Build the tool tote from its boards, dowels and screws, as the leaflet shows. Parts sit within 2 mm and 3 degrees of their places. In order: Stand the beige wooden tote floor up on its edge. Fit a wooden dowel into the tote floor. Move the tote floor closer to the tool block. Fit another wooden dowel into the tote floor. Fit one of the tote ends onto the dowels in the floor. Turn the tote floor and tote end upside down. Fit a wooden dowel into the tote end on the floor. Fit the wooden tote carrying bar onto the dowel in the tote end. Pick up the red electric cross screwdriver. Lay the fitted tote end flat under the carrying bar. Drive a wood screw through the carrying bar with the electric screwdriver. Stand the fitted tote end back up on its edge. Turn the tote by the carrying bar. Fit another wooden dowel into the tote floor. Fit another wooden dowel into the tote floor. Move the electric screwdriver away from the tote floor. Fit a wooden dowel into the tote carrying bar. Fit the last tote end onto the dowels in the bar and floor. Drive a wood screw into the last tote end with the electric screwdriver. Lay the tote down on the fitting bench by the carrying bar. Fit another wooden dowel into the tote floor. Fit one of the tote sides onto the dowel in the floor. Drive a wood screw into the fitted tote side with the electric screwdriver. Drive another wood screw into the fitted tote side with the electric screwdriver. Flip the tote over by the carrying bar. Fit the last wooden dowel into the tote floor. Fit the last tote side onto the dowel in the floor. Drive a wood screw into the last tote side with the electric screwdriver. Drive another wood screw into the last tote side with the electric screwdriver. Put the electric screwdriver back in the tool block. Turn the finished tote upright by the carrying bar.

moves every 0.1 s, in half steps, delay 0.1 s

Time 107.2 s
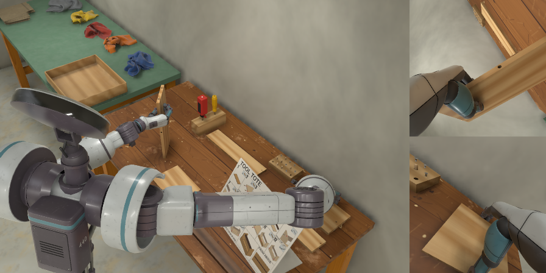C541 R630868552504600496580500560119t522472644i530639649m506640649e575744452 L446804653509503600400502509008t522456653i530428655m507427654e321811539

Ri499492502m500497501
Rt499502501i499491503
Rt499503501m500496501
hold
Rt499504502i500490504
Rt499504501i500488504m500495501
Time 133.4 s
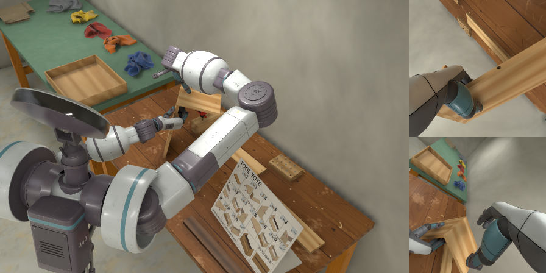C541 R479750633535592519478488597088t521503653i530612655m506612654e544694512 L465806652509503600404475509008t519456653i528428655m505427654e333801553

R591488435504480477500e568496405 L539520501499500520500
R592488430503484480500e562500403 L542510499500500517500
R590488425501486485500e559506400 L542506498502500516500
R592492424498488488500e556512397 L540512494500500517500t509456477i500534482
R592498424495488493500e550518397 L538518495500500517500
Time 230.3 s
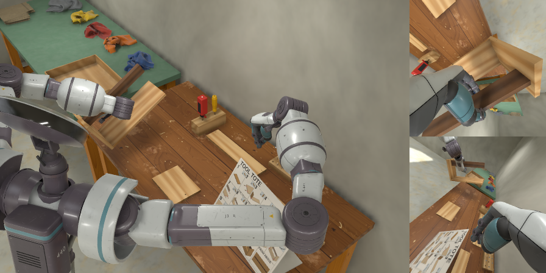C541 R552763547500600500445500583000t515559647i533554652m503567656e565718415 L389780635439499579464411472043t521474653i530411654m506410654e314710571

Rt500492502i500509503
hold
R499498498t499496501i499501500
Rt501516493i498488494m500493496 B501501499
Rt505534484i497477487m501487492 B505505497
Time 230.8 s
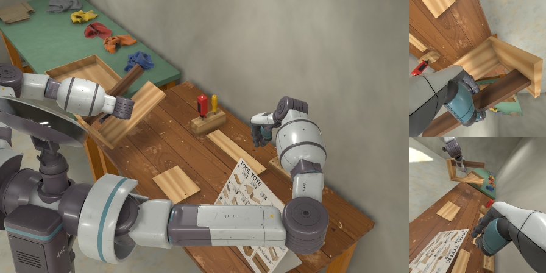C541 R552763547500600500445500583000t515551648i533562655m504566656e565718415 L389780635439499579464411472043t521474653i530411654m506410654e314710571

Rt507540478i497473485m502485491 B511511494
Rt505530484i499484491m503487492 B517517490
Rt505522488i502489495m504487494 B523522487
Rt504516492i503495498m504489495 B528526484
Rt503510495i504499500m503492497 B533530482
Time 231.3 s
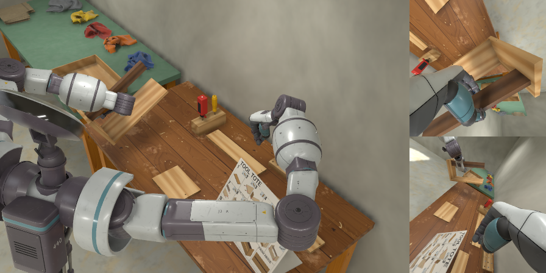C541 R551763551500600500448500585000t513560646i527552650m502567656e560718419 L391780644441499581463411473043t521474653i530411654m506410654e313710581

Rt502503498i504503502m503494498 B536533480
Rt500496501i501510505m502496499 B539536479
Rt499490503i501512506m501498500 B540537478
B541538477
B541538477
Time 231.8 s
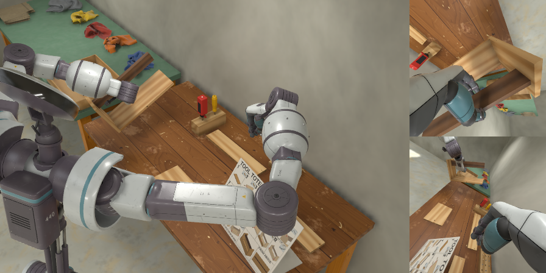C541 R548763563500600500454500589000t515556647i533561654m504566656e548718430 L395780668448499585461411475043t521474653i530411654m506410654e313710609

Ri499501500 B539537478
Rt501515494i498490495m501494496 Lt509451481 B537534479
Rt505533485i498479489m502487493 B534531481
Rt507541477i498476485m503484491 B530528483
Rt507531483i500485490m502486493 B525524486
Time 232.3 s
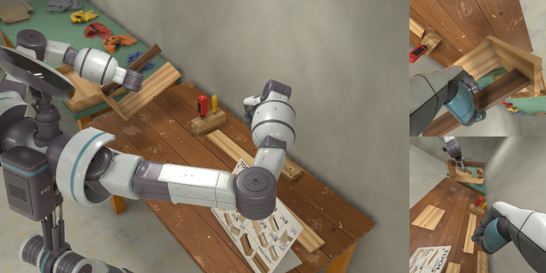C541 R546763576500600500461500592000t513559647i528549649m502566655e534718444 L402780693455500589459411479043t523474653i530411654m506411654e316710643

Rt506523487i503493496m504488494 B520518489
Rt505516491i503501501m503490495 B514513492
Rt503510495i504504503m503492497 B508507495
Rt503504498i505506504m503494498
Rt501496501i503512506m503496499
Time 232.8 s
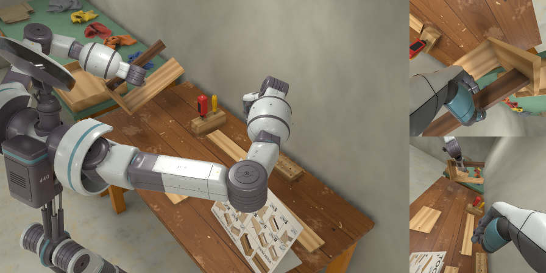C541 R546763580500600500464500593000t514560646i532550650m502568656e531718448 L405780701457500590459411480043t523474653i530411654m506411654e318710653

Rt500490503i502513505m502498500
hold
Ri500505502
Rt500503499i499497499m500498498
Rt504523491i497484493m501491495
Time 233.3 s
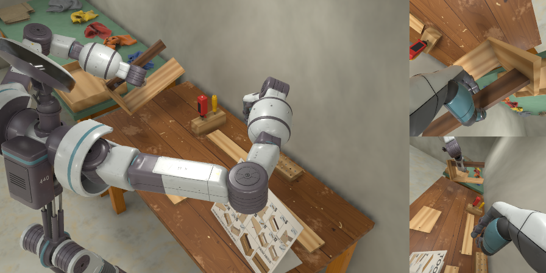C541 R546763579500600500464500593000t515551649i534563655m504566656e531718448 L405780700457499590459411480043t523474653i530411654m506411654e318710653

Rt506538480i496474485m501485491 Lt506452482
Rt506536480i496478487
Rt503525486i498491495m504487493
Rt502517490i501492496m504489494
Rt502511494i504496499m504490496
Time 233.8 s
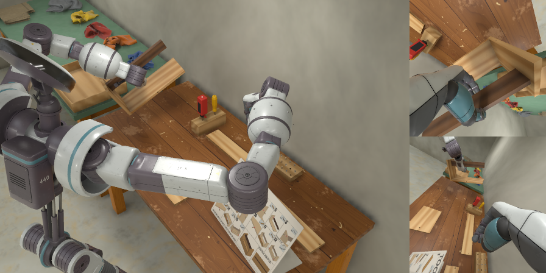C541 R546763579500600500464500593000t514562646i528552650m501568656e531718448 L405780700457499590459411480043t522474653i530411654m506410654e318710653

Rt503506497i505499501m504491497
Rt502500500i506504503m503493498
Rt499493502i502510504m501496499
Rt498490503i501511503m501498499
L497498499502502499500
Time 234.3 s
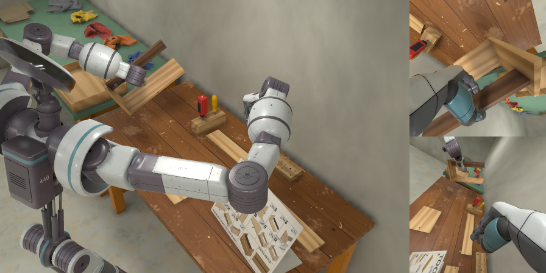C541 R546763579500600500464500593000t516559647i533555653m503567656e531718448 L405780700457499590459411480043t522474653i530411654m506411654e318710653

L495500503501506502500
L492502505499510503500
L492502505499512503500
L490502506500514504500
L490504506500516504500
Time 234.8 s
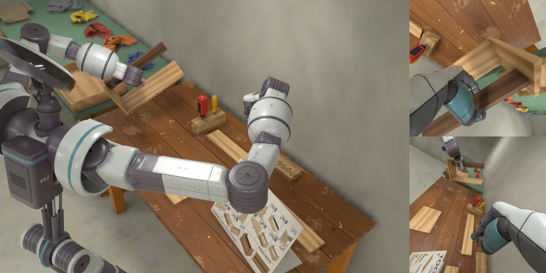C541 R546763579500600500464500593000t515554648i533557653m504566656e531718448 L404781701463499593460410484043t522474653i530411654m506411654e315710653

L489504509499516506500
Rm500499499 L489504509499516506500
Ri501505501 L489506509499518506500
Rm500498499 L488508508499520506500
L489510505500520507500
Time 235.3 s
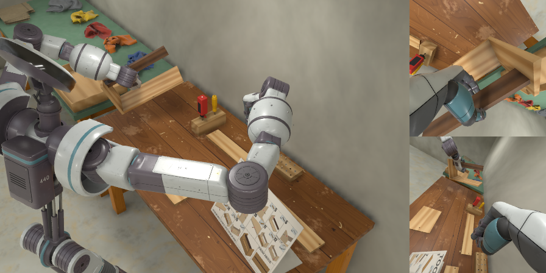C541 R546763579500600500464500593000t515552649i532558653m504566656e531718448 L402784704478499598464407491043t522474653i530411654m506411654e308709652

L488512503500520507500
L491514501500520507500
Ri501504501 L493514500498520508500e475494494
L494514499501520509500
Rt500499500m501498499 L493514497501520509500
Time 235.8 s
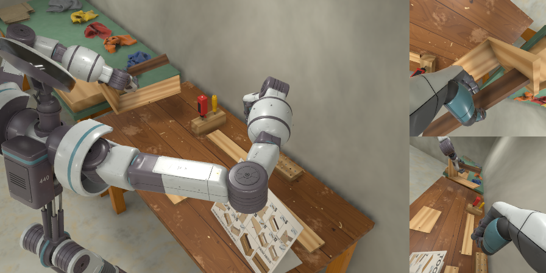C541 R546763579500600500464500593000t514552649i532557653m504566655e531718448 L400788705496499600470405498043t522474653i529411654m506411654e300709651

L494516494501520509500e471514495
L494516494501520509500e463528495
Ri501505501 L496520493501520509500e468528494
L497520492501520509500e475516494
Ri500504501 L499518491503520508500
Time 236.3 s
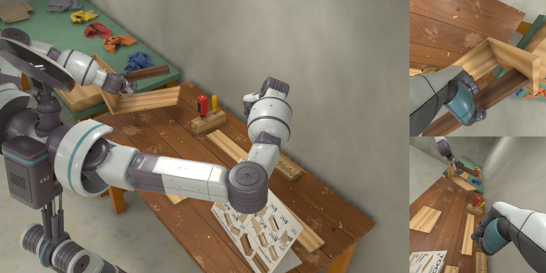C541 R546763579500600500464500593000t514551649i532556653m505565655e531718448 L400793704513499599478402502043t523474653i529411654m506411654e293713650

L500522488503520508500e478518495
L500524486503520508500e472532494
L502524485504520510500t504452482e475530494
Rm501498499 L501526483504520510500
L503528479504520510500
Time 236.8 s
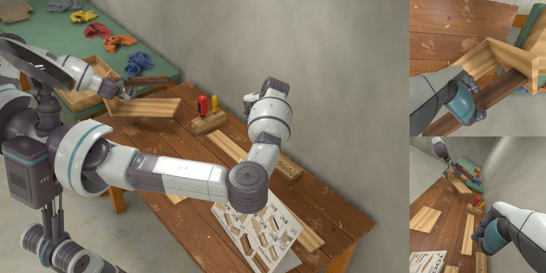C541 R546763579500600500464500593000t514551649i531556653m505565655e531718448 L401800701530499595487401503043t523474653i529410654m506411654e287718648

L506528475504520510500e491520496
L507528474504518510500e485534495
L507530474504518510500e488534496
L508528476505518508500
L507528477505516508500
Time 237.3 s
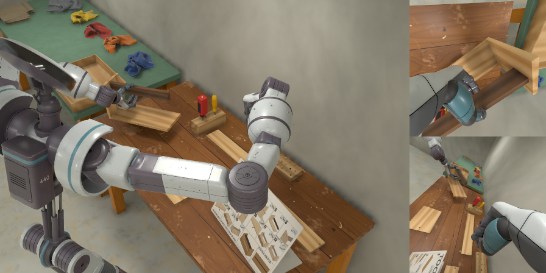C541 R546763579500600500464500593000t514551649i531556653m505565655e531718448 L404809694547499588496400501043t523474653i529410654m506411654e284725647

L507532477504514507500
L504538481503512505500
L504540488502508503500
L501538494
Ri500504501 L501534497t503452482
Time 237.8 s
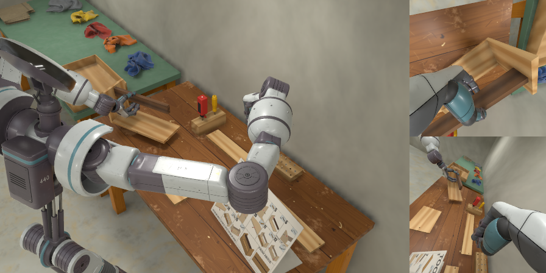C541 R546763579500600500464500593000t514551649i531556653m505565655e531718448 L405818690555500584500400499043t523474653i529410654m505411654e285729648

L499526498
L501518497
L500510500
hold
L499496498501500502500
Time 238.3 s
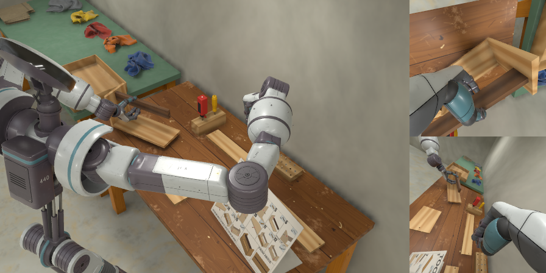C541 R546763579500600500464500593000t514551649i530556653m505565655e531718448 L405825690555500584500400499043t523474653i529410654m505411654e287734648

hold
Lt502452482
hold
L500496500
hold
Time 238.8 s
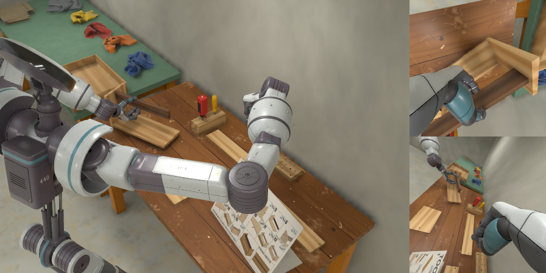C541 R546763579500600500464500593000t514551649i530556653m505565655e531718448 L405825690555500584501400499043t522474653i529410654m505411654e287734648

hold
hold
hold
Ri501504501 L500498500
L500504500
L502514499501500502500
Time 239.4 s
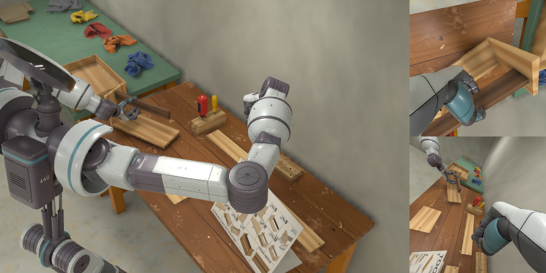C541 R546763579500600500464500593000t514551649i531556653m505565655e531718448 L405825690555500584501400499043t522474653i529410654m505411654e287734648

L502518499e514506503
L500518500502500503500
L500516500
L500516500
L501510497
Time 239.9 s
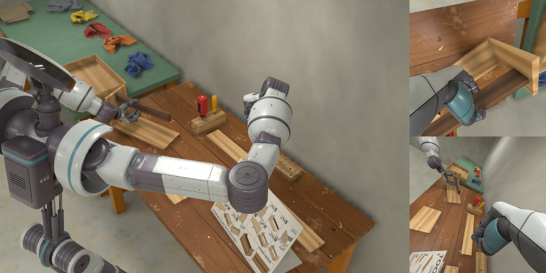C541 R546763579500600500464500593000t514551649i531556653m505565655e531718448 L406830691555500584502400499043t522474653i529410654m505411654e290736649

L499502498
hold
hold
R492502517i501506502
R482506535500498500500t500491502i502511504m499507501
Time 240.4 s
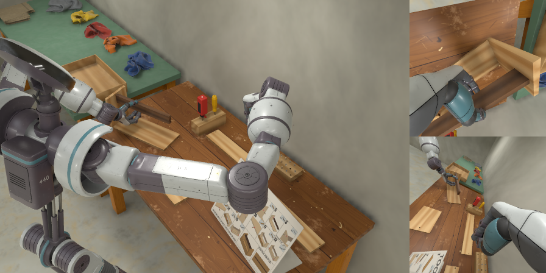C541 R546763579500600500464500593000t514551649i531556653m505565655e531718448 L406831691555500584503400499043t521474653i529411654m505411654e290737649

R472510560500496500500t500475502i502530505m499525502 L500500500
R465514579499494498500t499465501i501538503m499530502
R458518593499492498500t501471501i499532500m501521499
R455518600500492500500t503484501i498519498m501515498e513478591
R453518601500494500500m501508498
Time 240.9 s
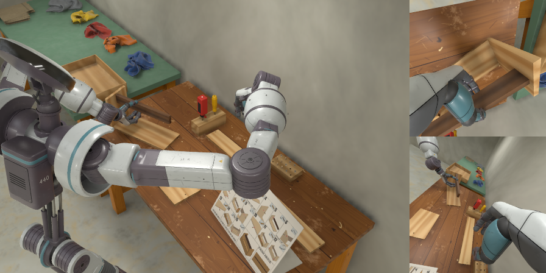C541 R538766595500600499460501592051t514520651i532591657m505592657e534715463 L406831691555500584503400499043t521474653i529411654m505411654e290737649

R455516600502494499500t503499501i499503499
R452518599501494497500t502500500
R455518600501494497500t502500500i500501499e498488601
R453518601502492499500e493488601
R453518601502492499500t502500501i500501500e489492602
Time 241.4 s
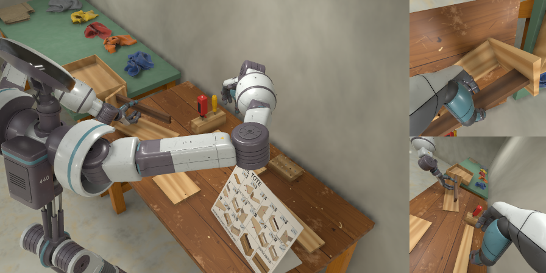C541 R527771621500600498455502589064t518515652i531599655m506600655e535711488 L406831691555500584503400499043t521474653i529411654m505411654e290737649

R452520599502494499500e486500604
R455520600502494499500e480502603
R455518600502494499500i499500500e476504603
R453518601501492497500t501500500e470506605
R453520601501492497500e465512605
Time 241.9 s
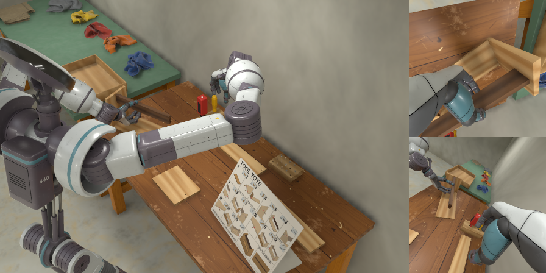C541 R515776647500600498449502586065t520515653i530600655m506600655e531711515 L406831691555500584503400499043t521474653i529411654m505411654e290737649

R453518601502494499500e460514604
R455518600502494499500e454514603
R455518600501494497500e448516604 Lt502452482
R455520600501494497500e442522603
R454518598502494499500e436524600
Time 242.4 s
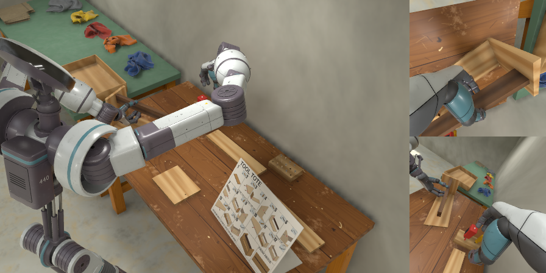C541 R502781675501600497443503582065t521515653i530600655m506600655e516716548 L406831691555500584503400499043t521474653i529411654m505411654e290737649

R459518585502494499500e435522589
R467522571501494497500e440524576
R477538550e453530556
R485554536e465534539
R495562518502500499500e481534519
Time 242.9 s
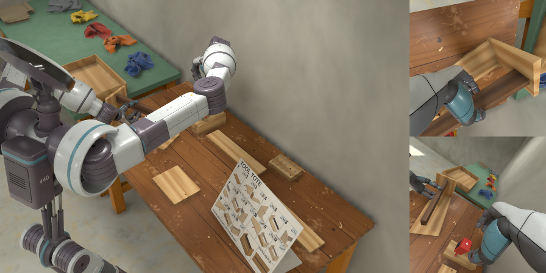C541 R493787693502600496440504580065t521515653i530600655m506600655e504721565 L406831691555500584502400499043t520474653i529411654m505411654e290737649

R497564507e492536510
R502556499e497530502
R500540500
R500520500 L500498500503500501500
hold
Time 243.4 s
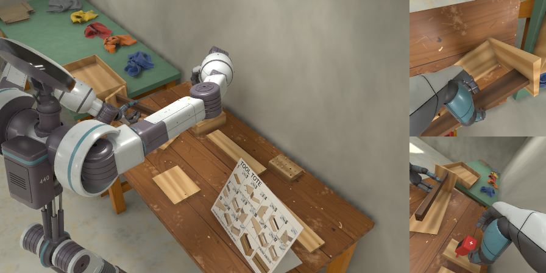C541 R492801695502600497440504580065t521515653i530600655m506600655e501729568 L406831691555500584502400499043t521474653i529411654m505411654e290737649

hold
hold
hold
hold
R500502500
hold
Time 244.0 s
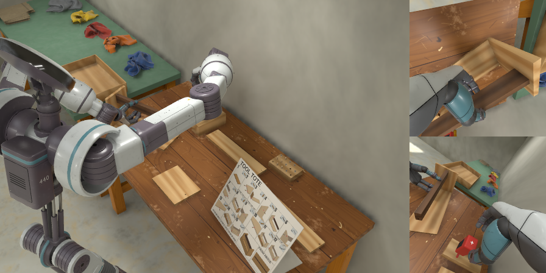C541 R492803695502600497440504580065t521515653i530600655m506600655e500730568 L406831691555500584502400498043t521474653i529411654m505411654e290737649

hold
hold
R498514501
R497532499
R496550498501498502500
R499556498
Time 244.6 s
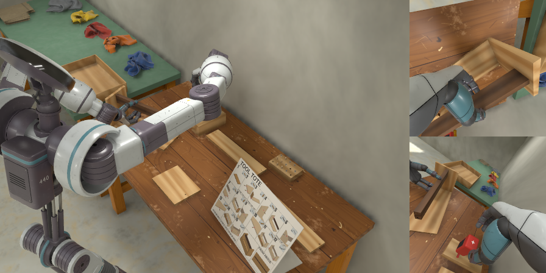C541 R492806695502600497440504580065t521515653i530600655m506600655e500732568 L406831691555500584502400498043t521474653i529411654m505411654e290737649

R502558499e493530504
R502560499e492528505
R501558497e490530504
R501558497
R502558499
